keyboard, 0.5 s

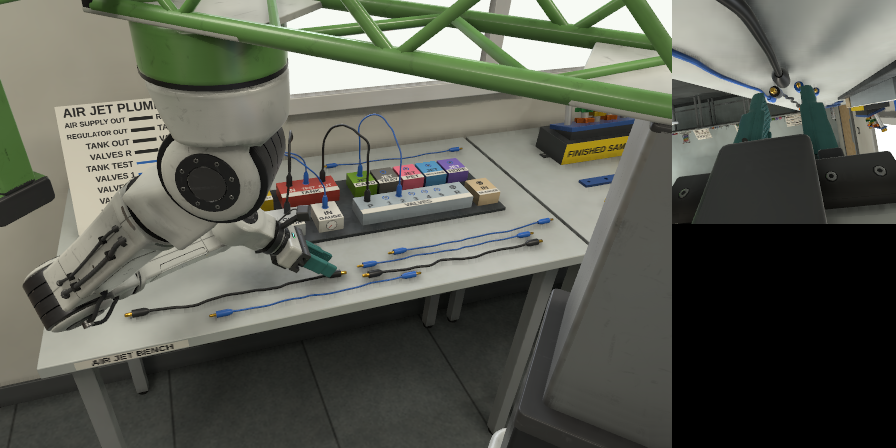R -5 715 871, 76 62 20, -25 0 97, 31. Base. Camera 755, 1 57 82, 100 -2 0

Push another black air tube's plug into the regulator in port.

> d9 f19 w3 x31
